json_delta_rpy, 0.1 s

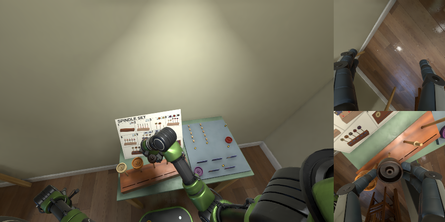R 396 23 1033, 0 0 -100, -43 -90 0, 48, tips 0 -33 146, 12 32 147, -12 32 147. L 322 558 741, 30 29 -91, -71 -57 -42, 126, tips 0 75 145, 12 -74 147, -12 -74 147. Base. Head -9 49. Camera 110 -10 1716, 65 -10 -75, -15 -99 0

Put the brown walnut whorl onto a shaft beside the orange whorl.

{"right": {"position": {"x": 0.0, "y": 0.0, "z": -1.0}, "grip": 0.26}}
